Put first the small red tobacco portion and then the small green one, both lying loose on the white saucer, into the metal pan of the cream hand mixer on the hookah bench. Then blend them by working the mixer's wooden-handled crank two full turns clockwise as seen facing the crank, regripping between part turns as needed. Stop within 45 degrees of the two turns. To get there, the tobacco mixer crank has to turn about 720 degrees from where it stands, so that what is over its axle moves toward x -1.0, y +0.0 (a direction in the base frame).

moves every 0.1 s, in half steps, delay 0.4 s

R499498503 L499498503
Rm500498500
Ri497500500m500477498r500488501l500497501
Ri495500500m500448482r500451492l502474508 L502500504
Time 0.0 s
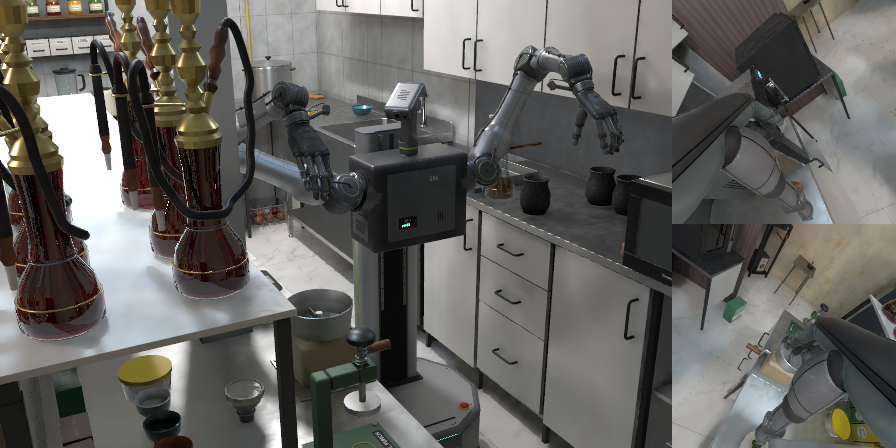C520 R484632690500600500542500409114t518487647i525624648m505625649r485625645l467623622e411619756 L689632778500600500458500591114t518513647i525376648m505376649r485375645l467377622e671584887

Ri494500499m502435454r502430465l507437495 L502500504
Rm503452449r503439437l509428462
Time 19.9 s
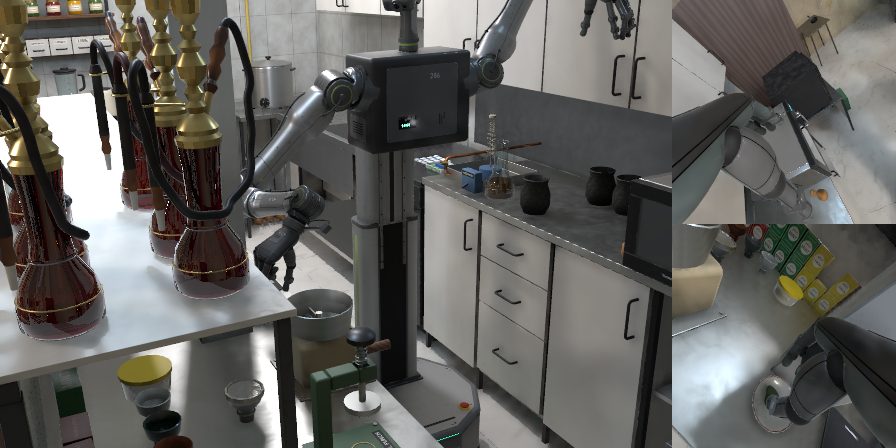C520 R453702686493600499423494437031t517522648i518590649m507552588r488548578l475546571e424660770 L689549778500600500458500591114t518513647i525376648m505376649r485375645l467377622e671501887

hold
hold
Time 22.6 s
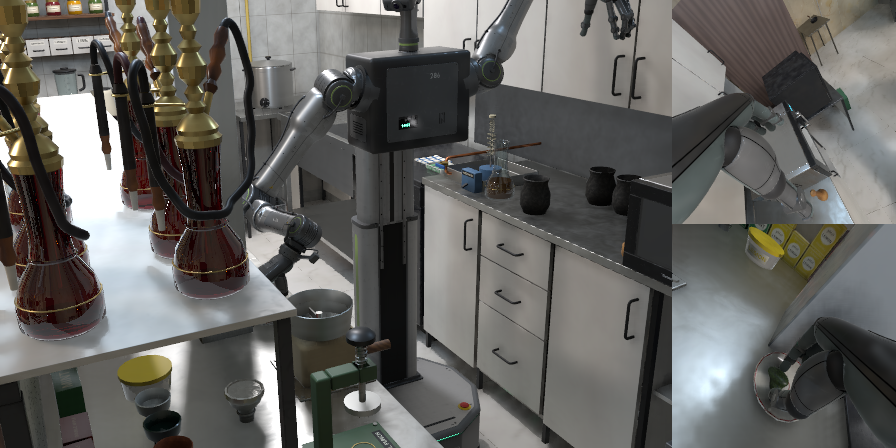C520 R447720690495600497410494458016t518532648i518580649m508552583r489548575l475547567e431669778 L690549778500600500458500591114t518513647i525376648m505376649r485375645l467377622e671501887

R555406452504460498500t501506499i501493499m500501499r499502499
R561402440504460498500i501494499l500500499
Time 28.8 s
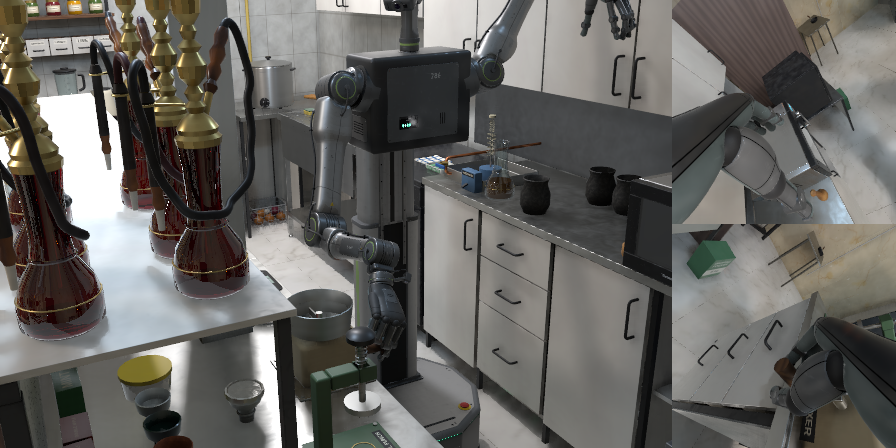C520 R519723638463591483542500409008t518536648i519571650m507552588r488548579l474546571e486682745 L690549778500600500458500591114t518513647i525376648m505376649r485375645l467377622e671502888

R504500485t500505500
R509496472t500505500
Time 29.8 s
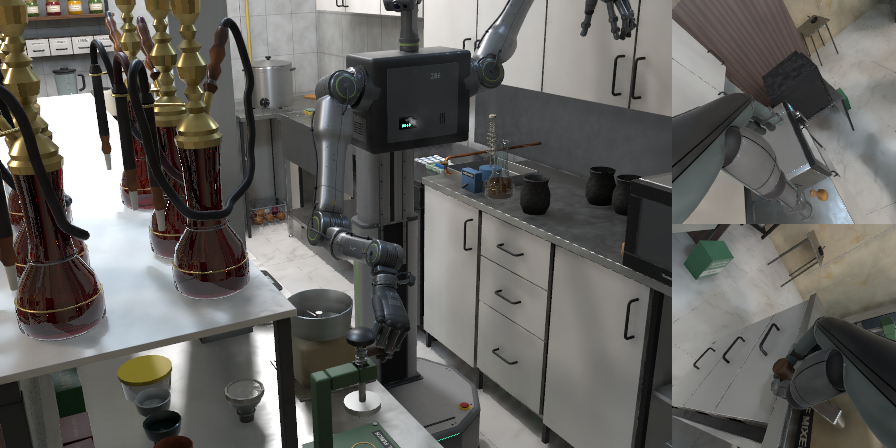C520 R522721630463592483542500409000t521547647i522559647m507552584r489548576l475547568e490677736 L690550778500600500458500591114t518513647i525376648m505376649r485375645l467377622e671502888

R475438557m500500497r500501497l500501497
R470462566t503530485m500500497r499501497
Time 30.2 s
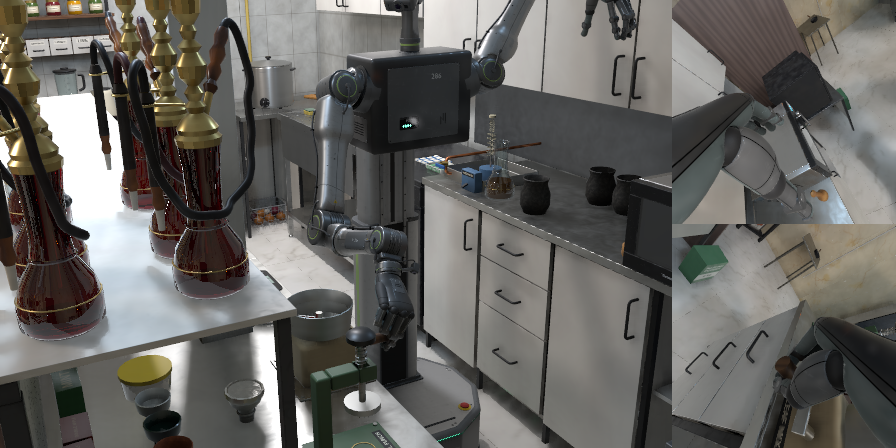C520 R523710628463591483542500409000t519549646i520561648m507552580r489548572l475548565e489676734 L690549777500600500458500591114t518513647i525376648m505376649r485375645l467377622e672502888

R470524566r500501498
R475540557r500502499l500501499
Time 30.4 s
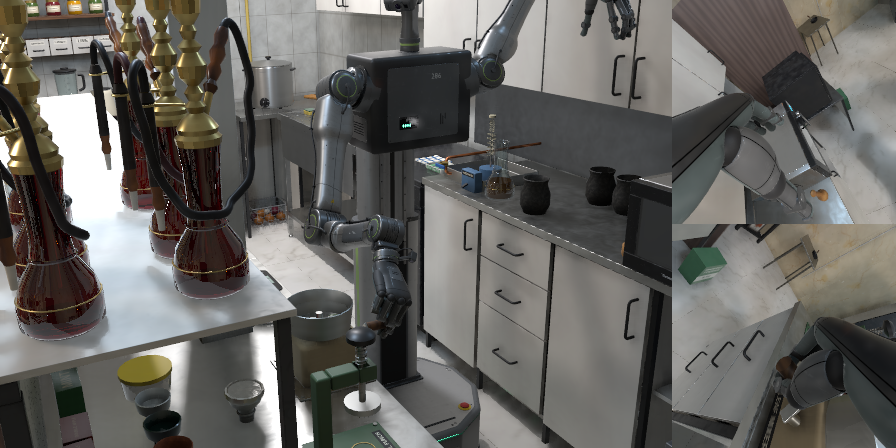C520 R520703634463591482542499409000t519549646i521560648m507552577r489548570l475548563e484677737 L690549778500600500458500591114t518513647i525376648m505376649r485375645l467377622e672502888

R479554546r500502499
R487564530t504530485
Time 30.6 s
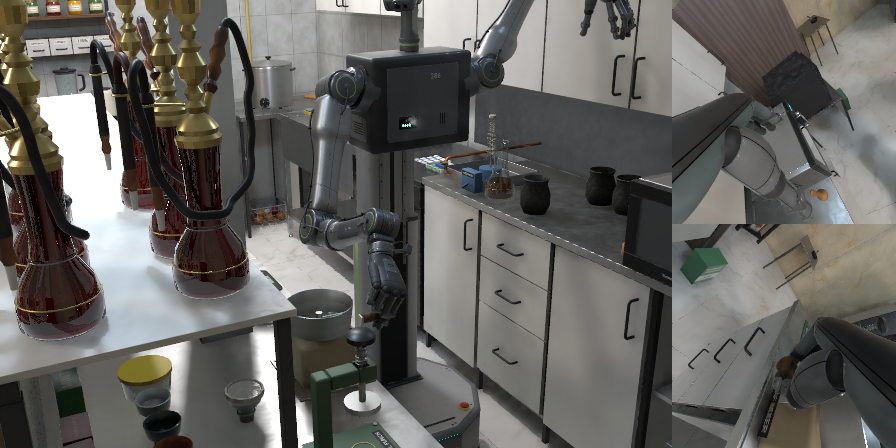C520 R518703639463591482542499409000t519549646i521560648m507553576r488549568l474549562e481679741 L690549778500600500458500591114t518513647i525376648m505376649r485375645l467377622e672502888

R495570513
R503572492
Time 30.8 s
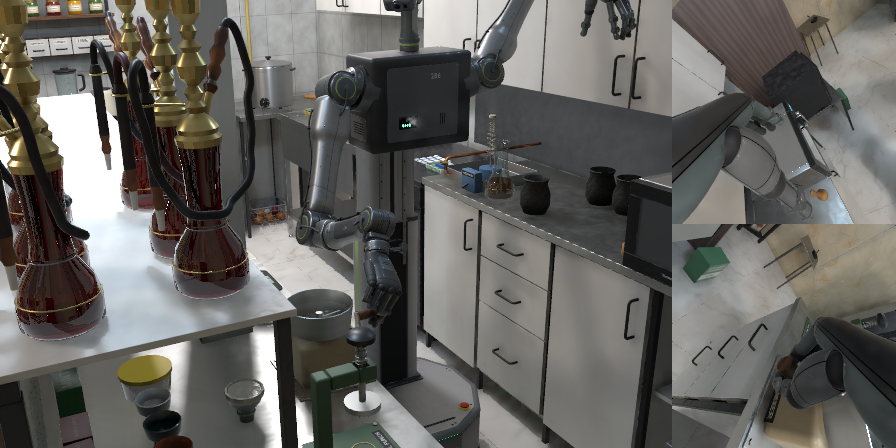C520 R516705644463591482542500409000t519549646i521560648m507553574r488549567l474549561e479681746 L690549778500600500458500591114t518513647i525376648m505376649r485375645l467377622e671502888

R513570475m500500501
R520556456t504531485
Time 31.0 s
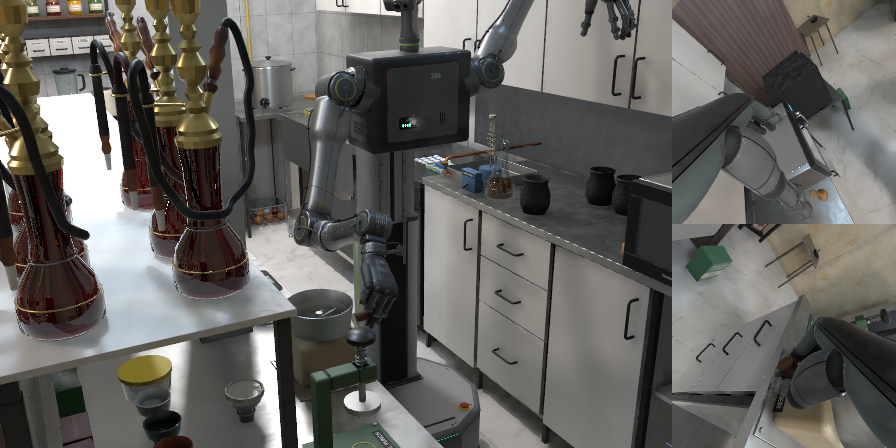C520 R515708647463591483542500409000t519549646i521560648m507553574r488550567l474550561e479682748 L690549778500600500458500591114t518513647i525376648m505376649r485375645l467377622e671502888

R527538442t504533484i506470483
R530516434
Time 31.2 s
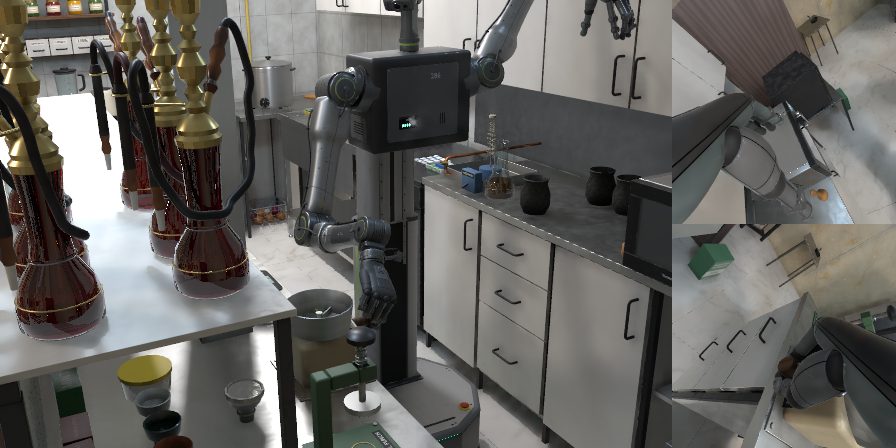C520 R514715648463591483542500409000t519548646i521559648m507553573r488551567l474550560e480683751 L690549778500600500458500591114t518513647i525376648m505376649r485375645l467377622e671502888

R532492429t503534484
R530468434
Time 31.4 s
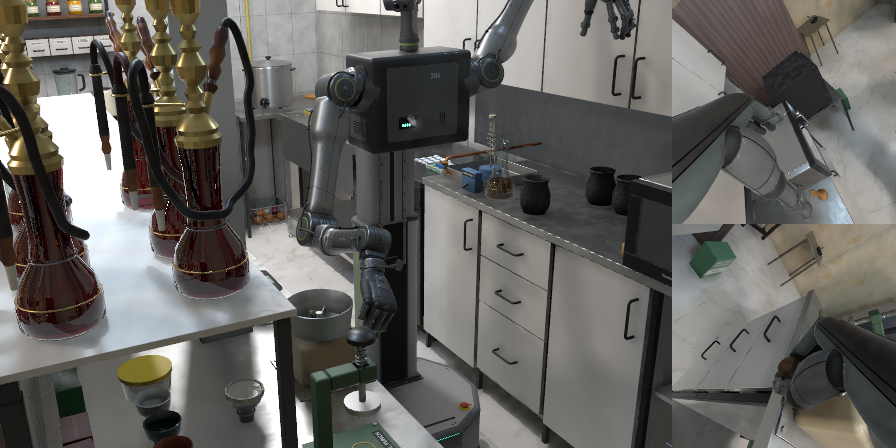C520 R515721646463591483542500409000t519547646i521558647m507553573r488551567l474550560e482683750 L690549779500600500458500591114t518513647i525376648m505376649r485375645l467377622e671501887

R527446442i506469482
R522430455
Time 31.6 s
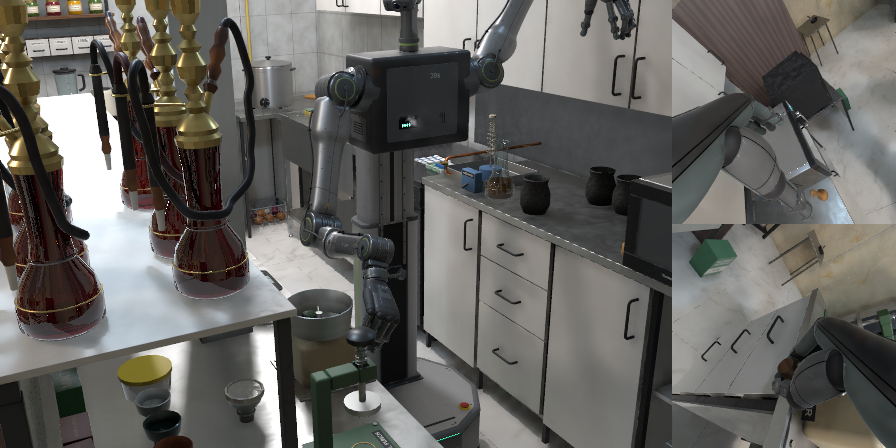C520 R517725641463591483542500409000t520547647i521558647m507553573r488551567l474550560e485682746 L690549778500600500458500591114t518513647i525376648m505376649r485375645l467377622e671501887

R515422474
R507416495
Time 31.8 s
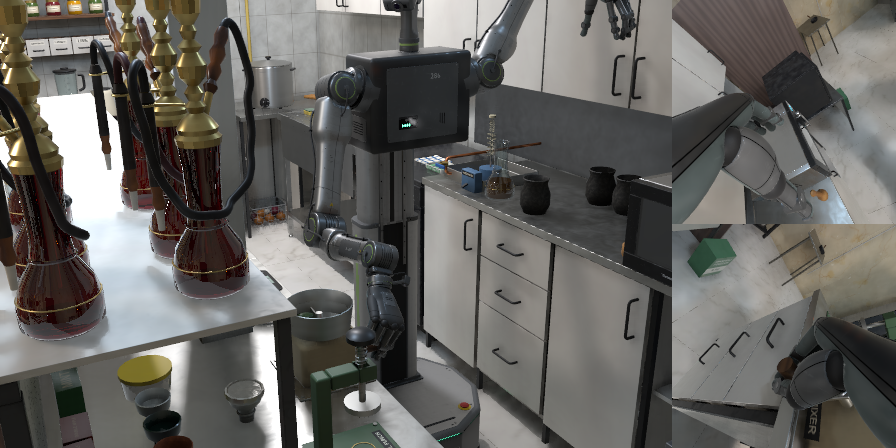C520 R519725637463591483542501409000t520547647i521558647m507553574r488551567l474550560e487681744 L690549778500600500458500591114t518513647i525376648m505376649r485375645l467377622e671501888

R498416514
R488424536i506468481
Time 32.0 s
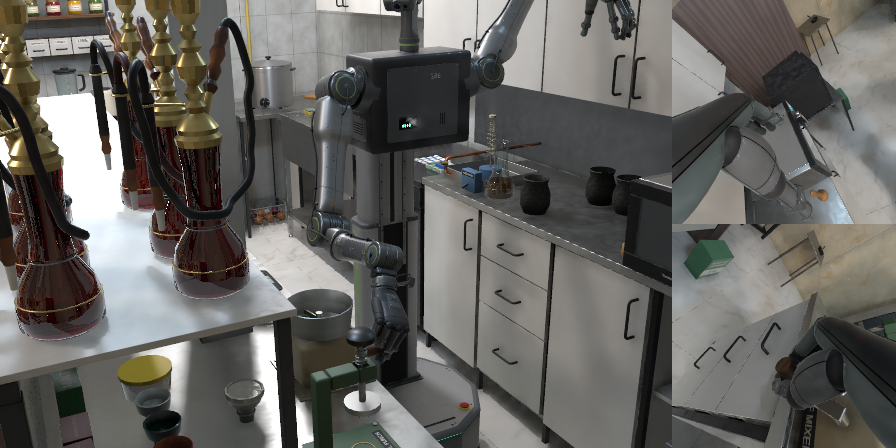C520 R521723632463591483542500409000t520546647i521558647m507553574r488551567l474550560e489679739 L690549778500600500458500591114t518513647i525376648m505376649r485375645l467377622e671502888

R479436551t503532484
R472456560i506467481
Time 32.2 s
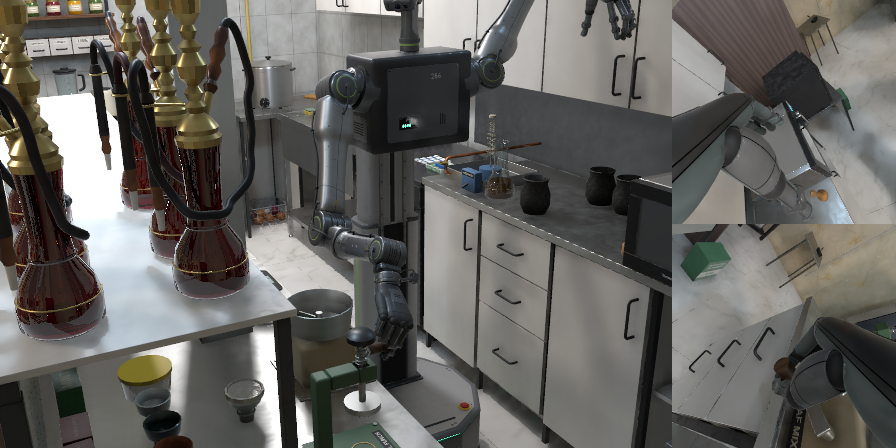C520 R523718628463591483542500409000t520547647i521559648m507553574r488551567l474550560e490677735 L690549777500600500458500591114t518513647i525376648m505376649r485375645l467377622e671502888

R468472567
R469492568
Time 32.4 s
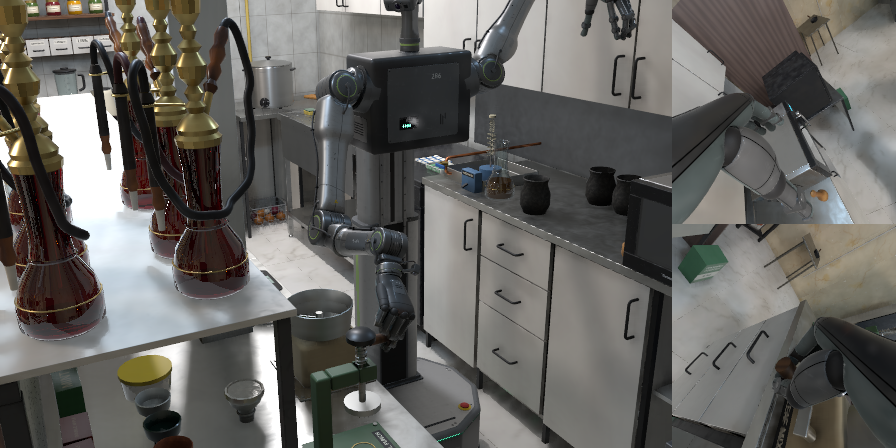C520 R523709628463591482542500409000t519548646i521559648m507553574r488551567l474550560e488676734 L690549778500600500458500591114t518513647i525376648m505376649r485375645l467377622e672502888

R471508568
R472530560
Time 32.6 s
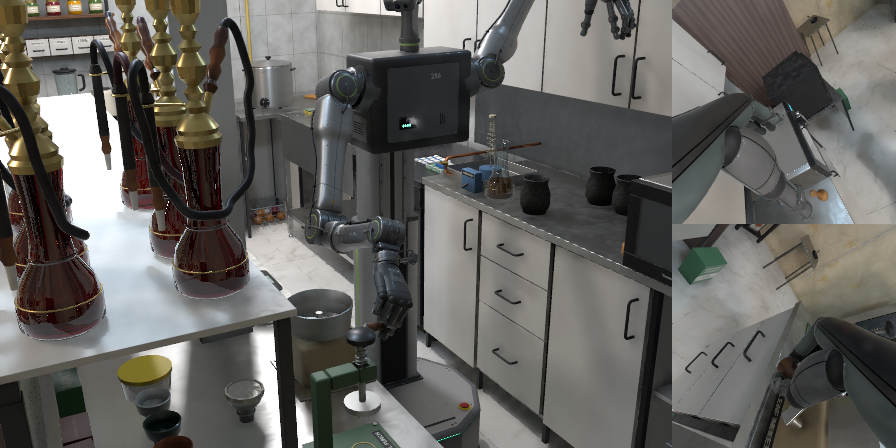C520 R522705631463591482542499409000t519548646i521559648m507553574r488551567l474550560e487676735 L690549778500600500458500591114t518513647i525376648m505376649r485375645l467377622e672502888

R477544552t504532485
R482560539t504531485i507466480
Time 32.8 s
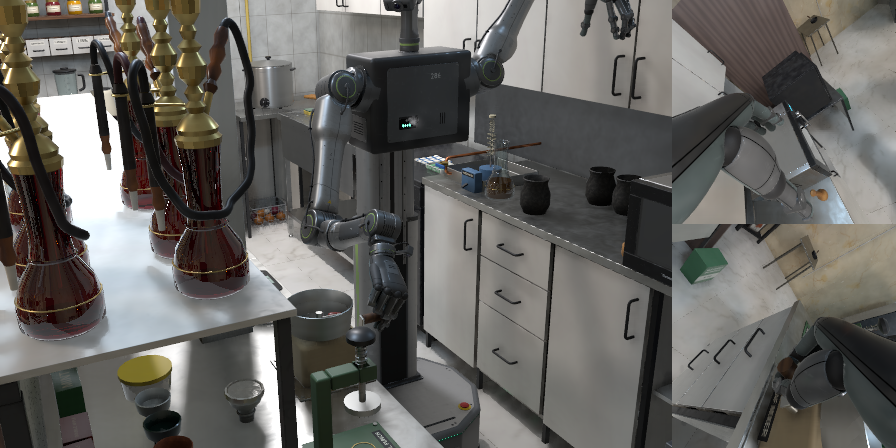C520 R519703638463591482542499409000t519548646i521559648m507553574r488551567l474550560e482678740 L690549778500600500458500591114t518513647i525376648m505376649r485375645l467377622e672502888

R490570522
R497576503
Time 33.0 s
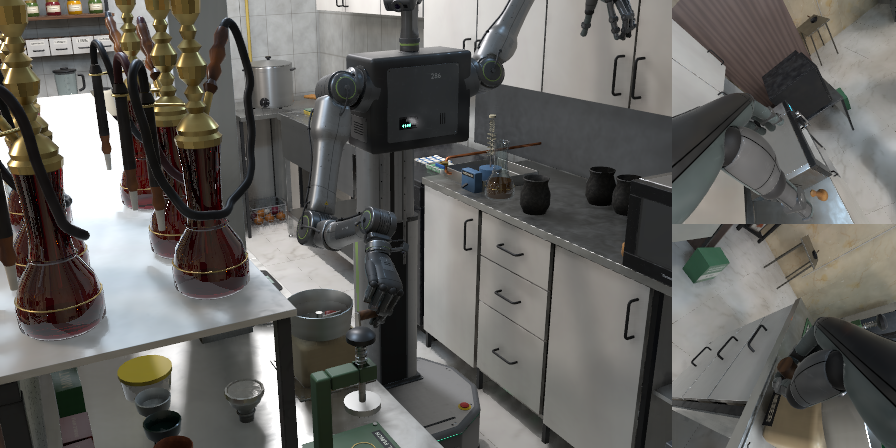C520 R517704643463591482542499409000t519548646i521560648m507553574r488551567l474550560e480680744 L690550778500600501458499591114t518513647i525376648m505376649r485375645l467377622e671502888

R506576484
R512566468t504533484i507467481
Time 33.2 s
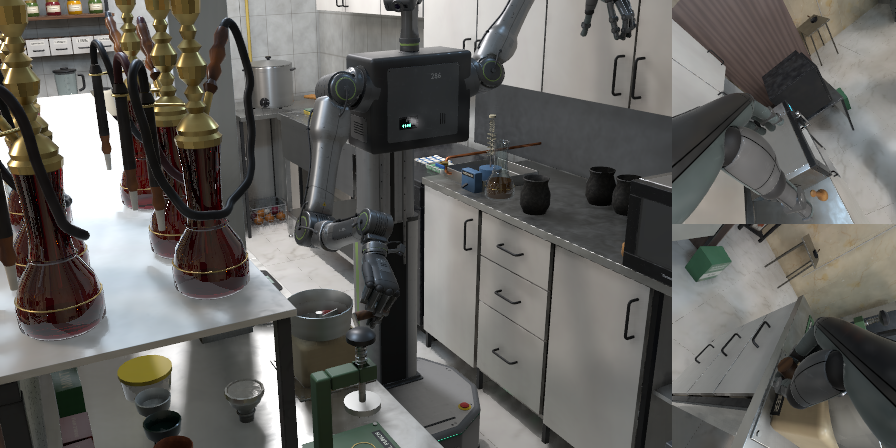C520 R515708646463591483542500409000t519548646i521560648m507554573r488551567l474550560e479682749 L690549778500600500458500591114t518513647i525376648m505376649r485375645l467377622e671502888

R517550455i507468481
R519530454
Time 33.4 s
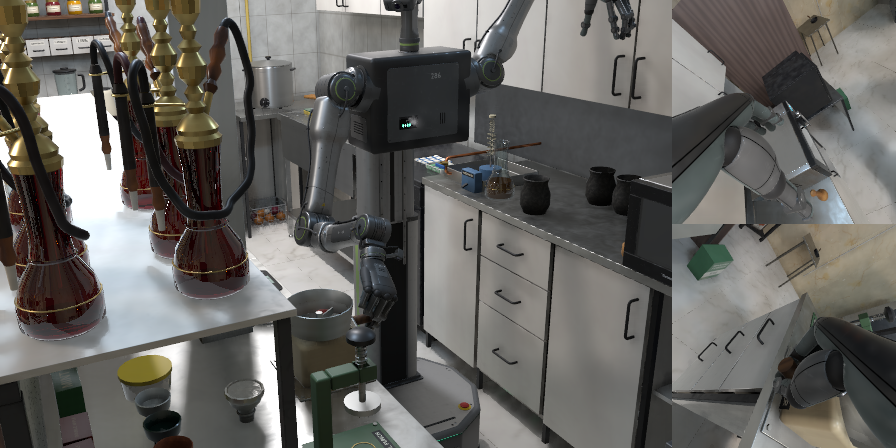C520 R514711648463591483542500409000t519548646i520559648m508554573r488551567l474550560e479683750 L690549778500600500458500591114t518513647i525376648m505376649r485375645l467377622e672502888

R517514460i507469482
R513502470
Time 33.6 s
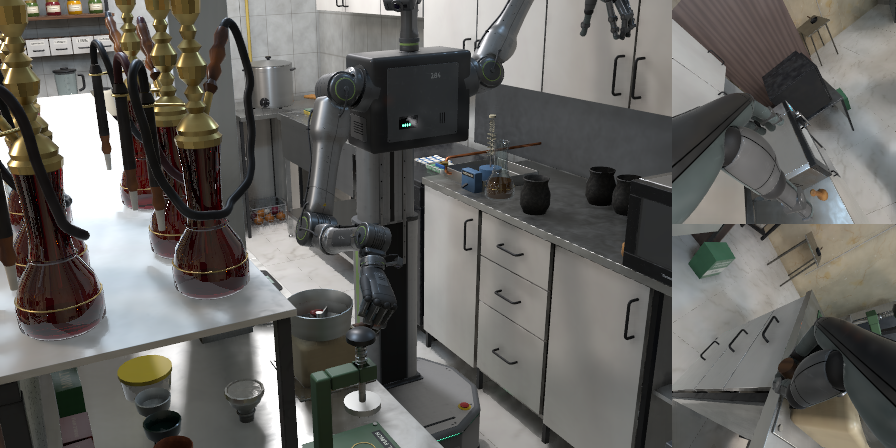C520 R515719647463591483542500409000t519547647i520558648m507554572r488551567l474550560e482683751 L690549779500600500458500591114t518513647i525376648m505376649r485375645l467377622e671501888

hold
Rt504535483
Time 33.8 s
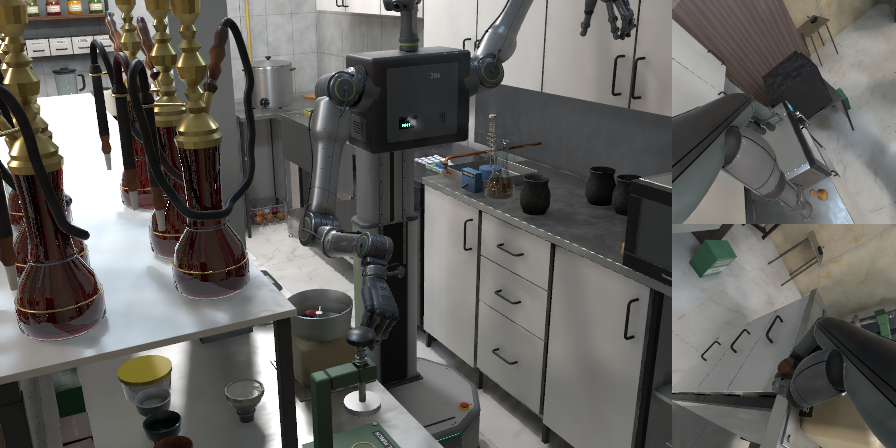C520 R516724643463591483542500409000t520546647i520558648m507554572r488551567l474550560e484683748 L690549778500600500458500591114t518513647i525376648m505376649r485375645l467377622e671501887

hold
hold
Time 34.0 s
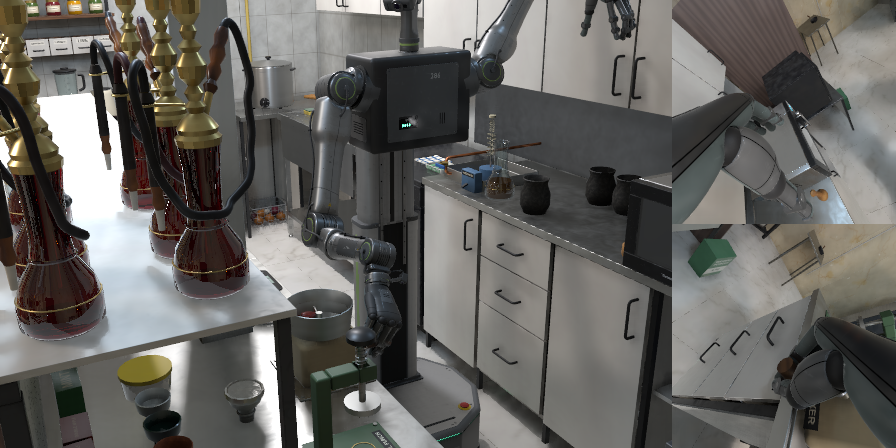C520 R517725640463591483542500409000t520547647i520558648m507554572r488551567l474550560e485682746 L690550778500600500458500591114t518513647i525376648m505376649r485375645l467377622e671502888

hold
R504498498t502524490i504478489
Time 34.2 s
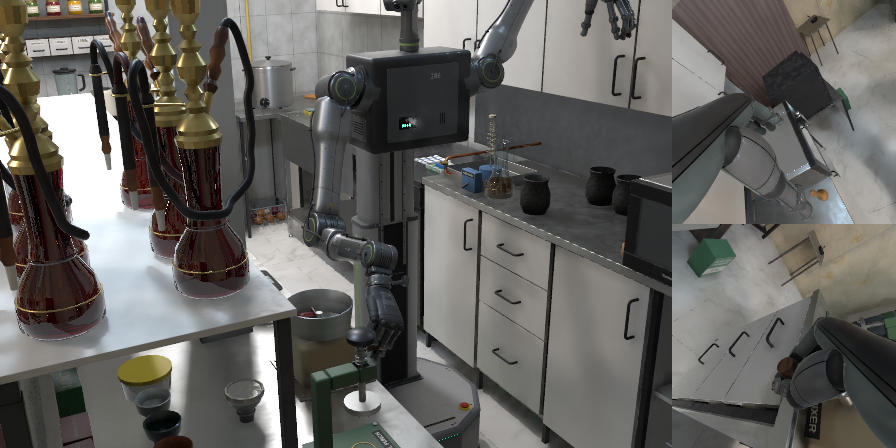C520 R518726639463591483542500409000t520547647i520558648m507554573r488551567l474550560e486682746 L690549778500600500458500591114t518513647i525376648m505376649r485375645l467377622e671502888

R507498501t500506498i501495498m500500501
R511496504t500499500i500501500m500500501
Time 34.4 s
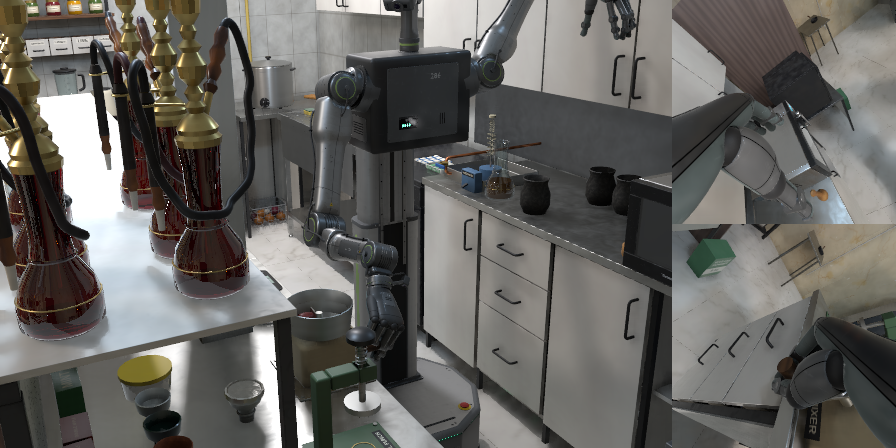C520 R518726639463591483542500409000t520547647i520558648m507554573r488551567l474550560e486682746 L690549778500600500458500591114t518513647i525376648m505376649r485375645l467377622e671502888

R516496506
R520498511t501500500i500501500
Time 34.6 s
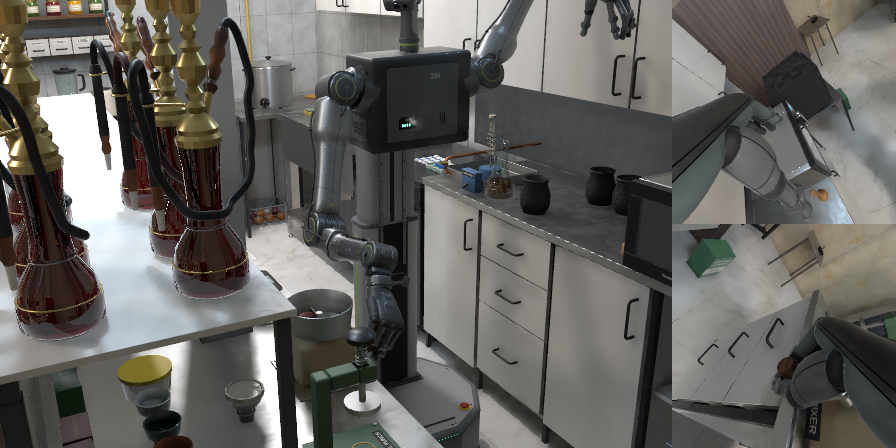C520 R518726639463591483542500409000t520547647i520558648m507554573r488551567l474550560e486682746 L690549778500600500458500591114t518513647i525376648m505376649r485375645l467377622e671502888

R524496514t501500500m500500499
R532492519t501497500i500503500
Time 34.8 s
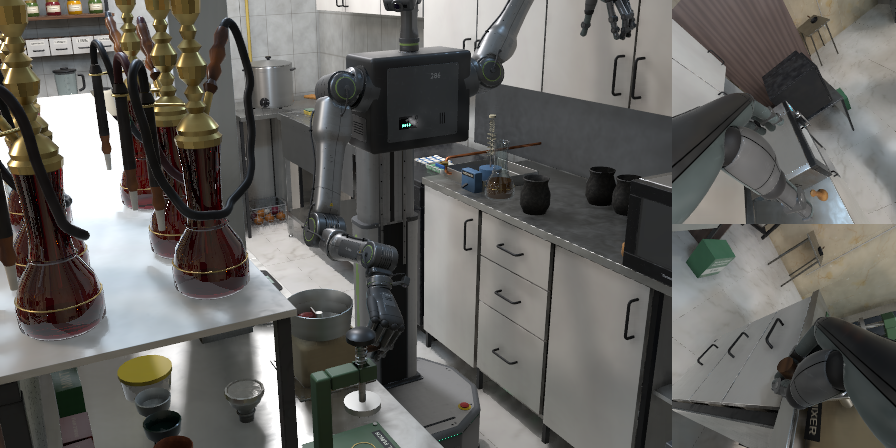C520 R518726638463591482542500409000t519545647i521559648m507554573r488551567l474550560e486682746 L690549778500600500458500591114t518513647i525376648m505376649r485375645l467377622e671502888

R541484523t499493500i498510500m500498504r500499502l501498504
R552470528t499489500i498515501m500498509r500498508l500498504
